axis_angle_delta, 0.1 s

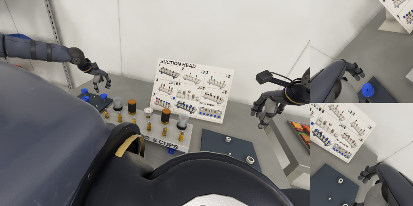R 490 -443 206, 0 0 -100, 100 -2 0, 52, tips 15 13 124, 24 80 126, 6 80 126, -10 40 66, -21 39 60. L 607 273 98, -1 -1 -100, -97 26 0, 49, tips 15 -15 124, 24 -79 126, 6 -79 125, -10 -40 66, -21 -39 59. Base. Camera 20 -189 489, 81 21 -55, 30 -95 8

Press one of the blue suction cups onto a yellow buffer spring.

right position: 0.0 0.0 0.0; thumb: 0.0 0.0 0.0; index: 0.0 0.0 0.0; middle: 0.0 0.0 0.0; little: 0.0 0.0 -0.1
left position: 1.3 1.1 -2.4; rotation: 0.12 -0.02 0.99 3.7; thumb: 0.0 0.0 0.0; index: 0.0 0.0 0.0; middle: 0.0 0.0 0.0; ring: 0.0 0.0 -0.1; little: 0.0 0.0 -0.1
base: 0.0 0.0 0.0
